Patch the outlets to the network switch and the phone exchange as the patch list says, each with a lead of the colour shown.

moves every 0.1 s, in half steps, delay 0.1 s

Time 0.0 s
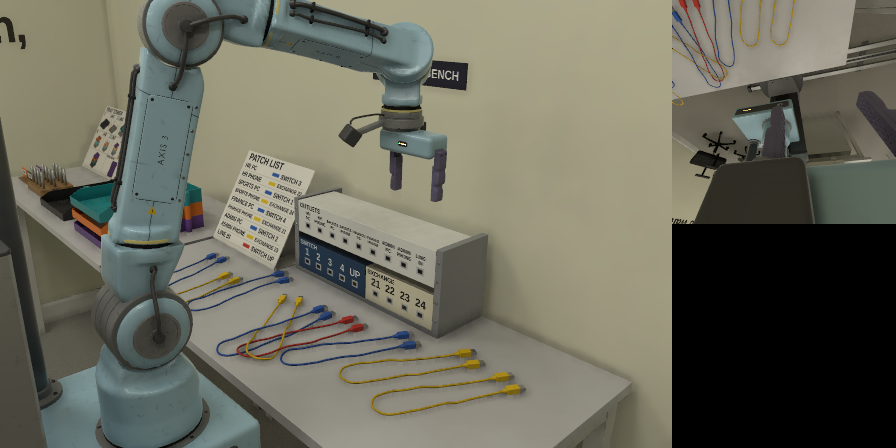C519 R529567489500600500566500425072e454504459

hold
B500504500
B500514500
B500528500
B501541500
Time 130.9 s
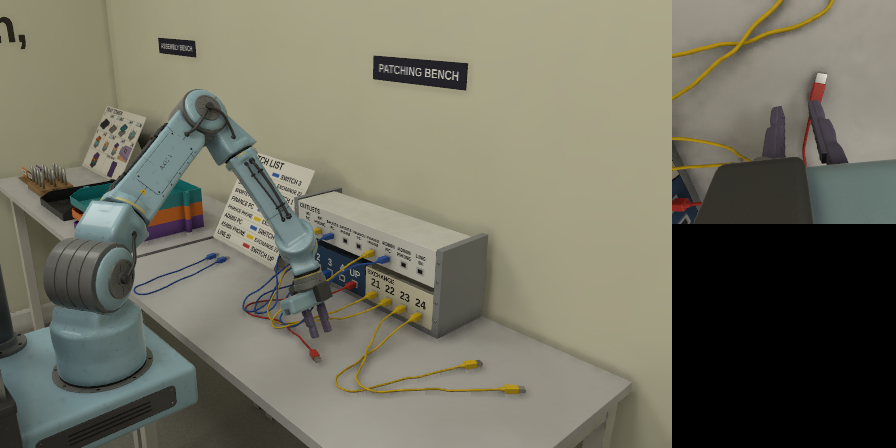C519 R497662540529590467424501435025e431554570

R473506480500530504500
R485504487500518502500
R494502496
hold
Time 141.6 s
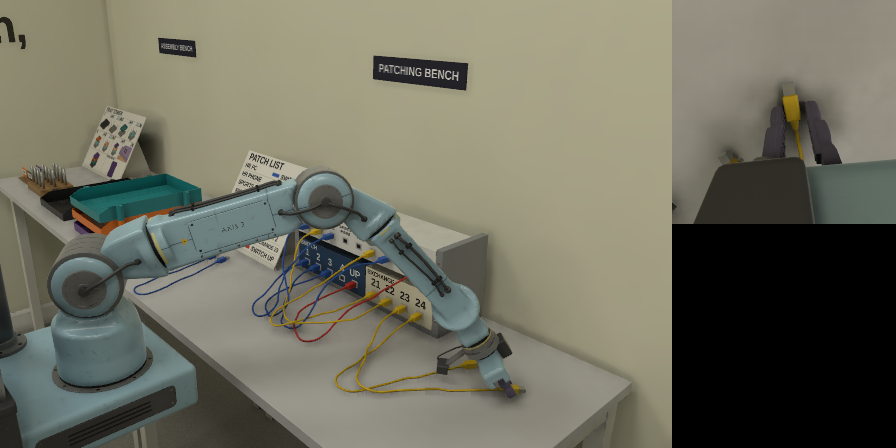C519 R588671506556583499497500400014e498575504

hold
hold
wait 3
R500496500
R498468500
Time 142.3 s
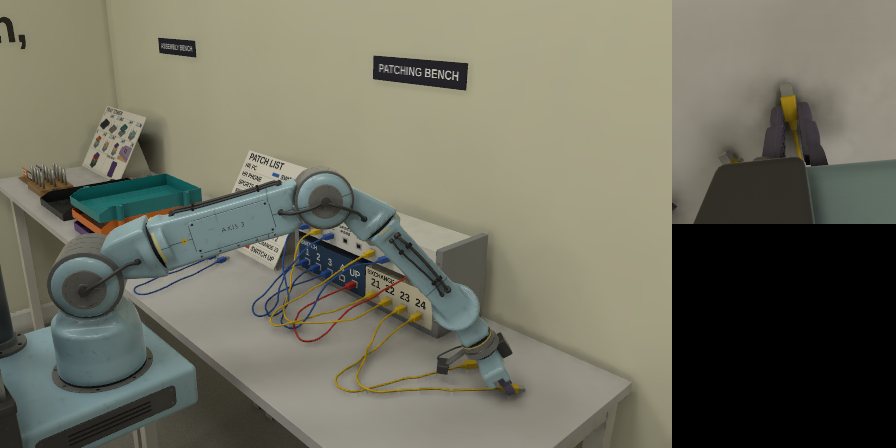C519 R588671506556583499497500400014e498575504

R490442507
R462450533
R432476561
R415488572
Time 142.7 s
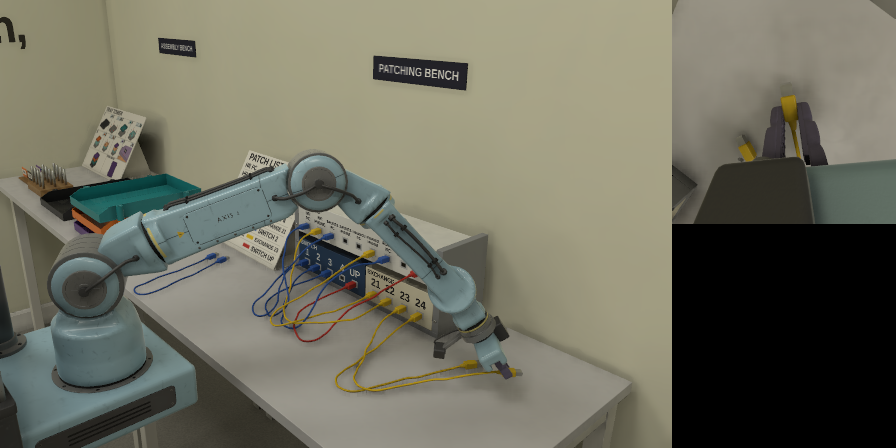C519 R582662511556583499497501400014e492563511

R407492569
R406494565
R412490562
R422470558498498500500
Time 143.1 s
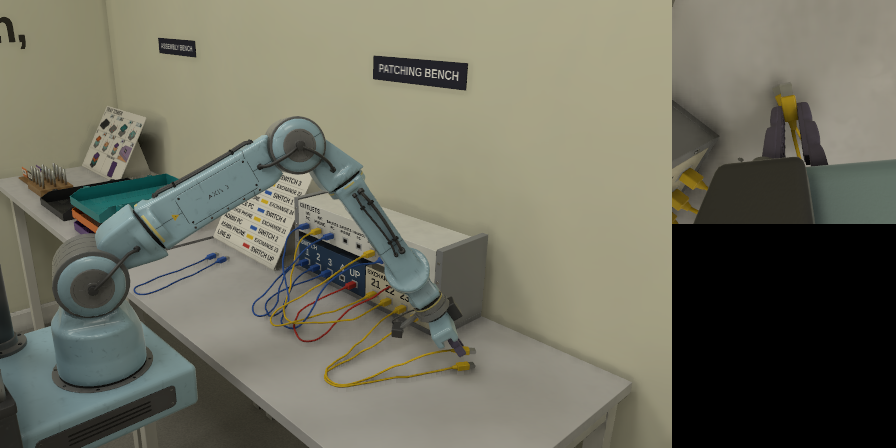C519 R562660526556583499497501400014e481553526

R434446553
R460418535500496500500
R483404519500492502500
R489412519500488502500
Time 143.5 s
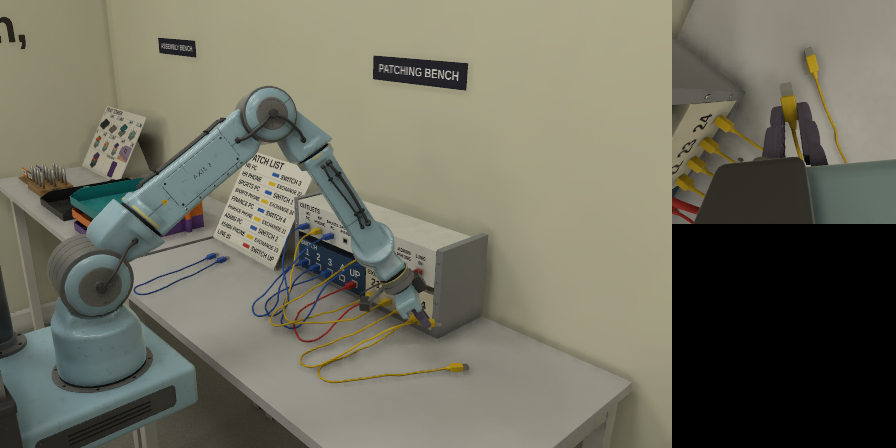C519 R550646535556583500499500400014e467539530

R484432529500482500500
R477458542500474500500
R471470548500466500500
R468482552500462500500
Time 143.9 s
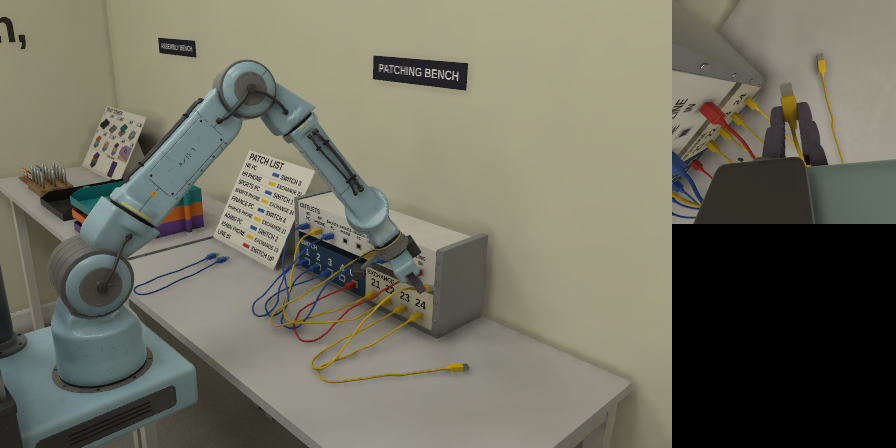C519 R546632542555583509516500401014e462531524

R464488555500462500500
R462490557502464500500
R460490555502464500500
R462494553500464500500
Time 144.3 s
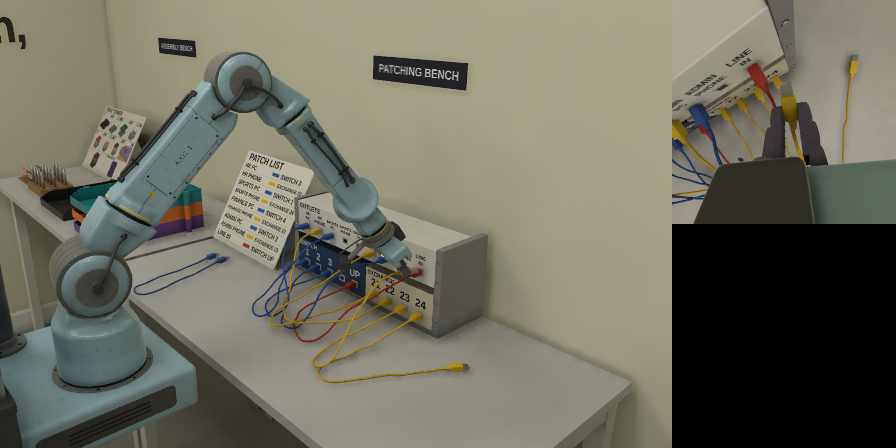C519 R537630555551583524543500410014e462527517

R464502553500464500500
R475524544500470502500
R490542535500478502500
R508538529
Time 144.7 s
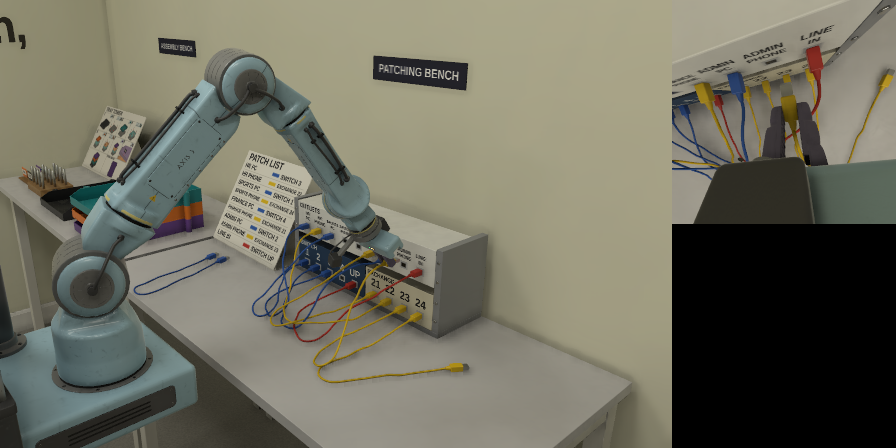C519 R531633565543583535563500423014e467530514

R520520525
R515508515
hold
hold
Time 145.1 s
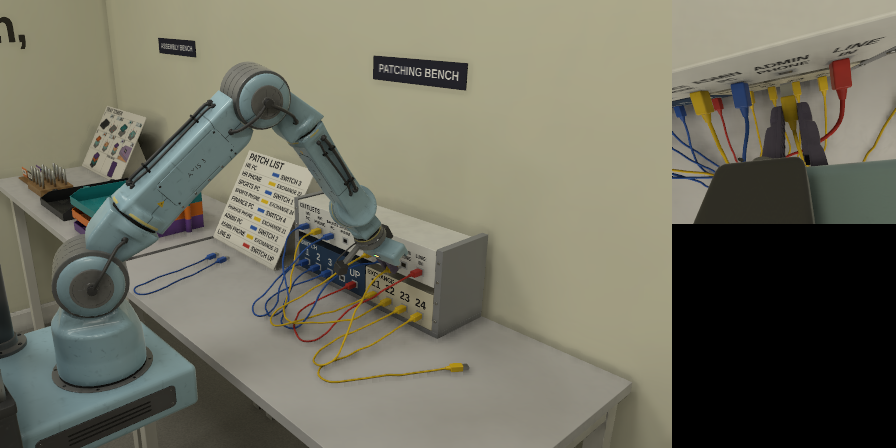C519 R534637569542583536565500424014e470534516

R500498500
hold
R506498502
R510496505
R513498507
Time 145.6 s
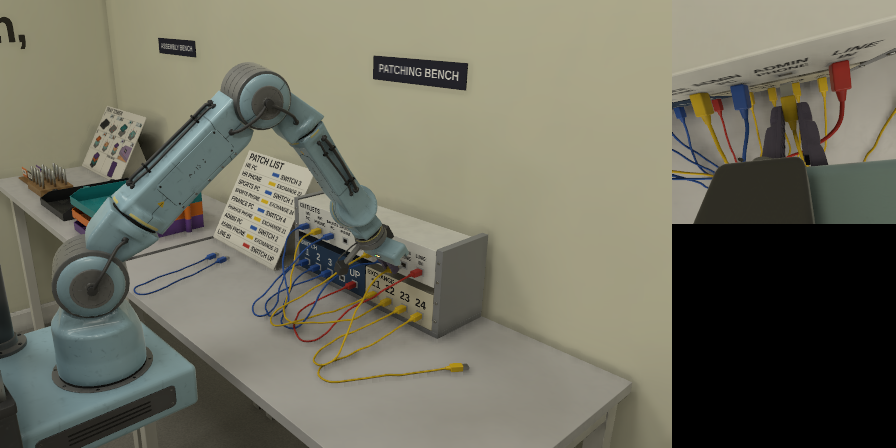C519 R535636570542583536565500424014e470534517

R513500509
R515502513
R519500515
R519500515
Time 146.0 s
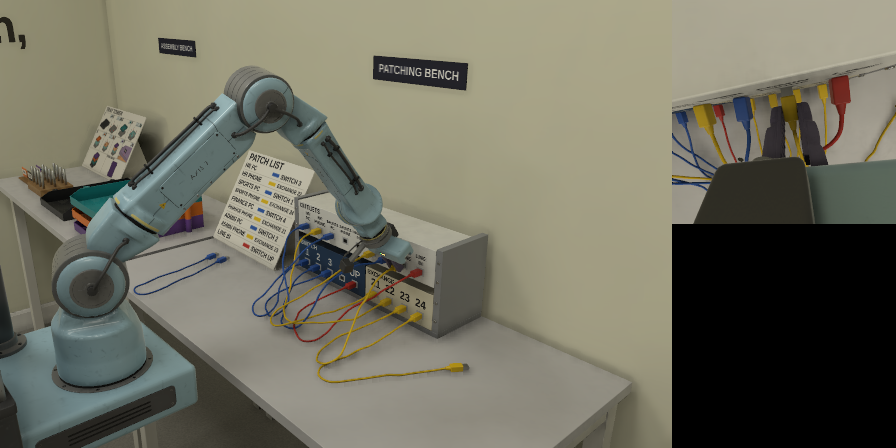C519 R537636572542583536565500424014e471536518

R517500513502498498500
R513500509
hold
R506498504
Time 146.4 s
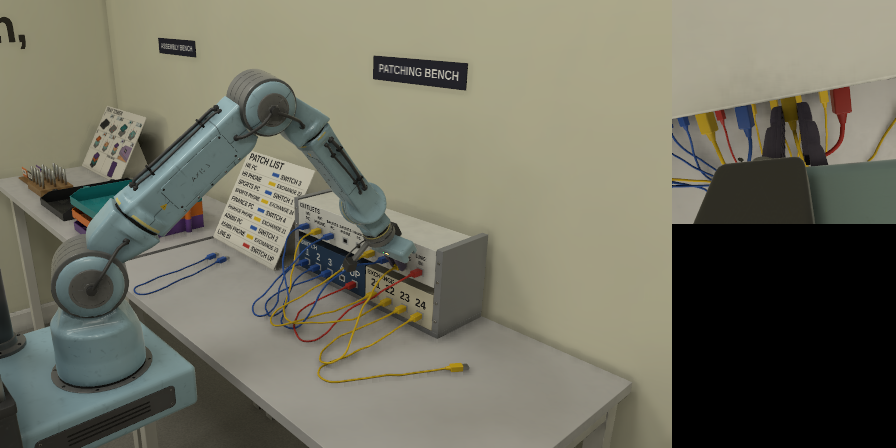C519 R538636573541584536566501425014e472537518

R500498500
hold
hold
R500498500500500498514
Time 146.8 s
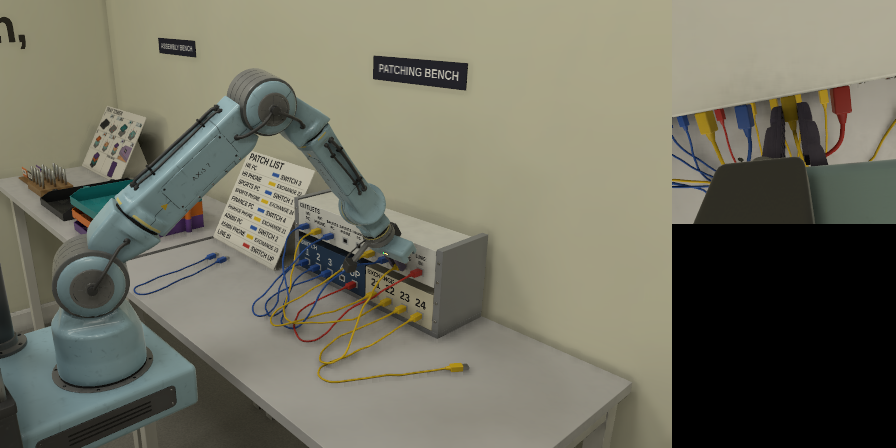C519 R538636573542583537566501425014e472537517

R500498500500500498508
hold
R500500498
hold
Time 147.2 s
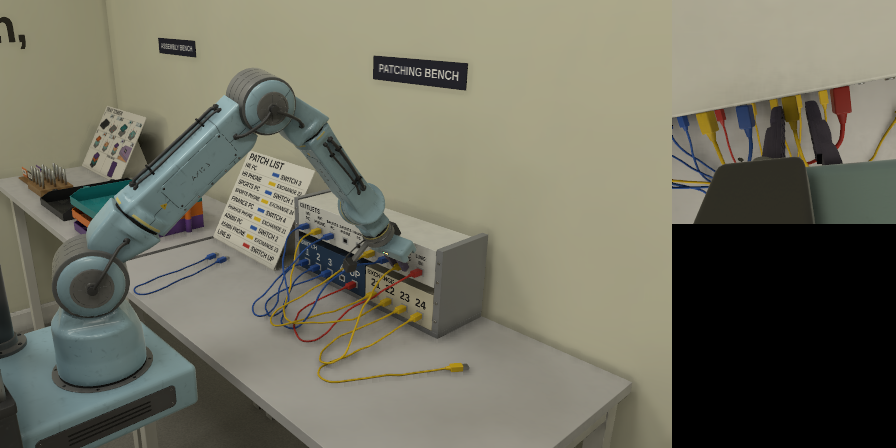C519 R538636573542583537566500425022e471536518

R496498498
R492492501
R484472499
R472456502500498502500
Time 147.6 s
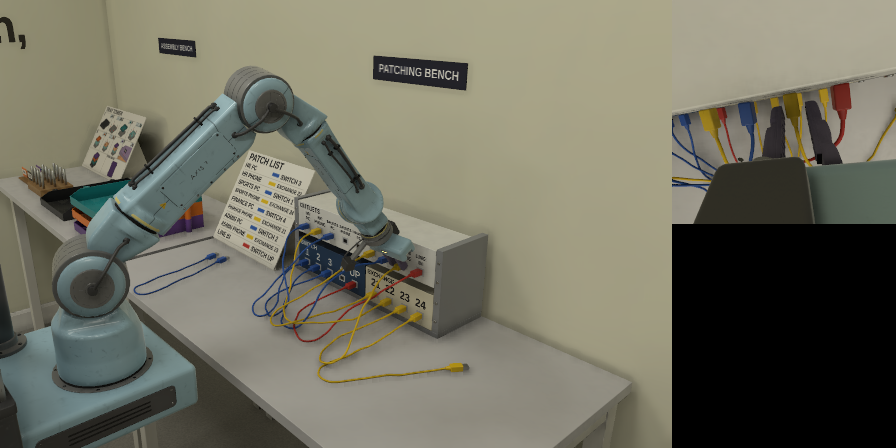C519 R536633572542583537566500425022e469534517

R446466526498496502500
R422488554498494502500
R412502566498494500500
R416504562498496500500
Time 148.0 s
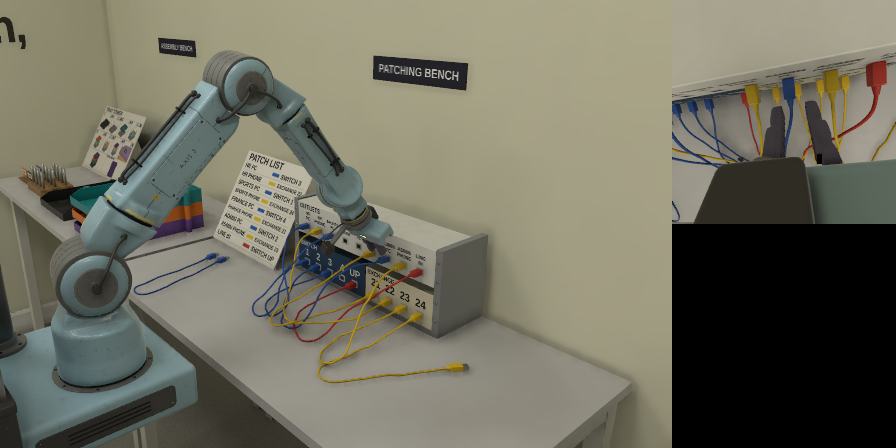C519 R521629582540583538569500427022e458528524

R416506564500496502500
R414508564500496502500
R416510562498496500500
R414512564498494500500
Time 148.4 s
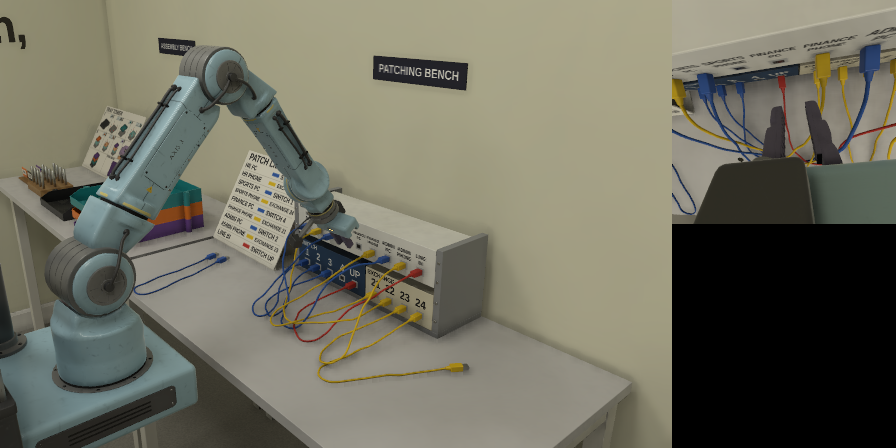C519 R502631596538584538571500429022e445527537

R412512566
R411510567498496500500
R409508567498494500500
R407508567
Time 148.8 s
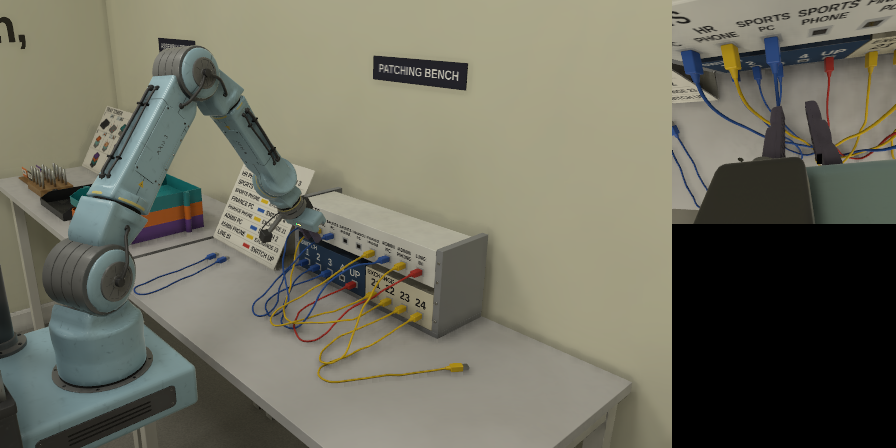C519 R482633611536585539574500432022e429529549

R413508568500496502500
R417508570498496502500
R415508568498496500500
R412506562500494500500
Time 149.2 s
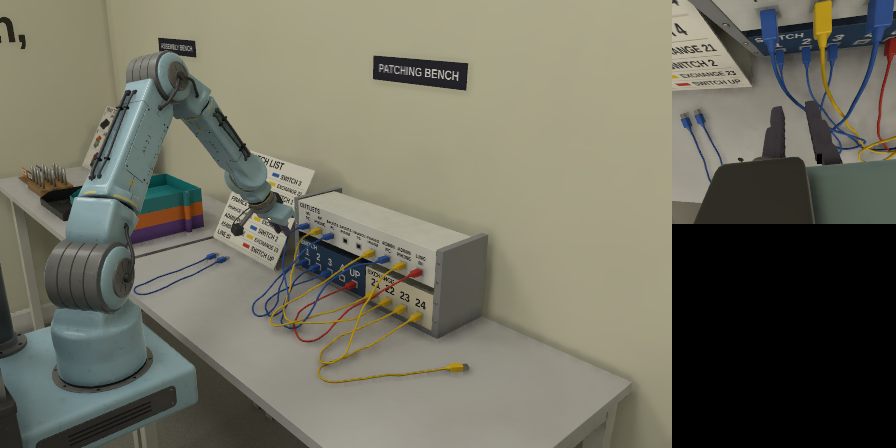C519 R463635626535585539575500434022e413533559

R412506562500494502500
R416508566
R416510566498496500500
R416510564498494500500
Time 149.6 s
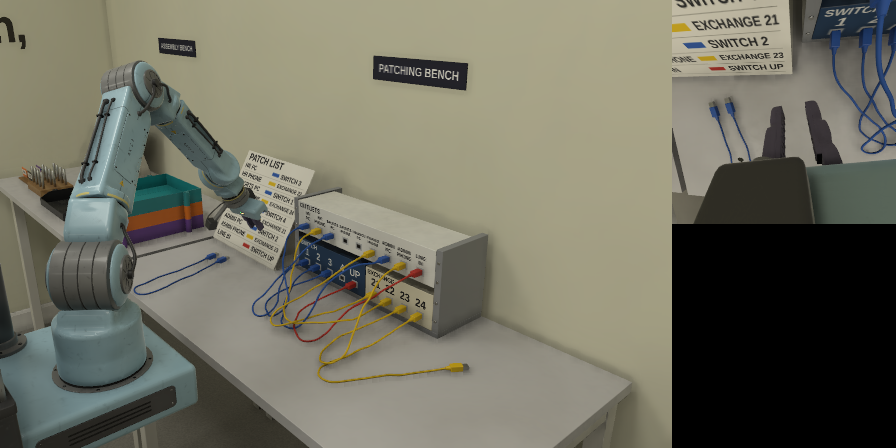C519 R446636638533586540577500437022e402537563

R414508566
R411508573500496500500
R416524566500494500500
R426548557500496502500
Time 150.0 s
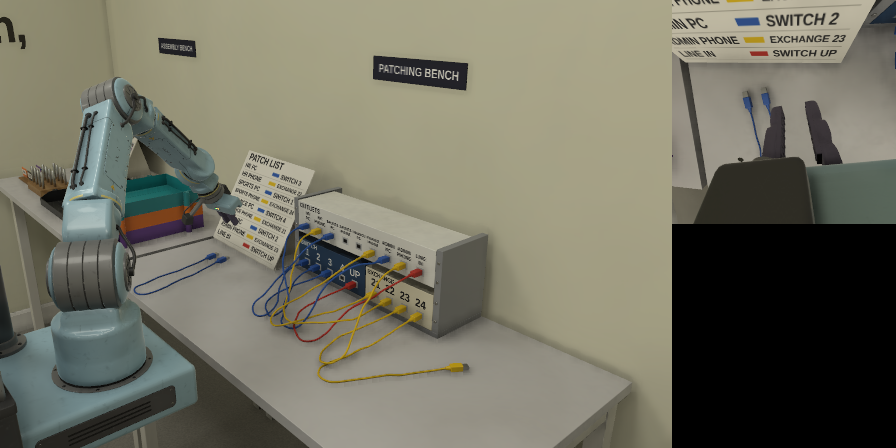C519 R425639655531586541580500440022e386550571

R450578536500496502500
R475596518
R488586505500498500500
R490566501
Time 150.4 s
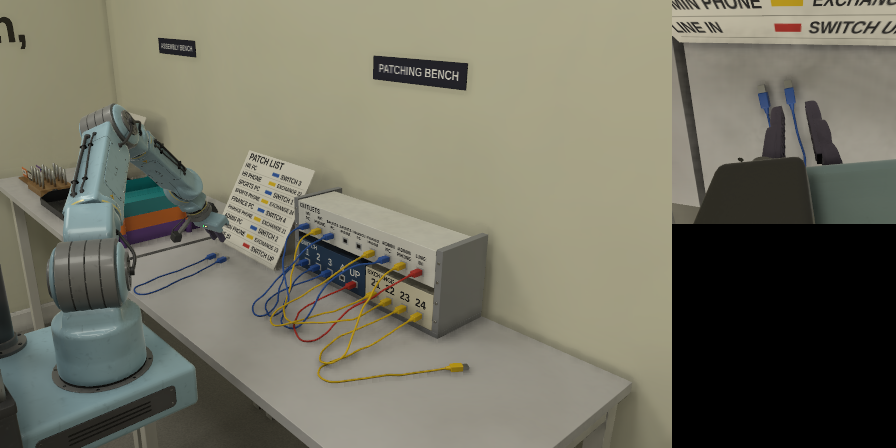C519 R418658660530586541581500441022e382564578

R494536498500498500500
hold
R500500500
hold
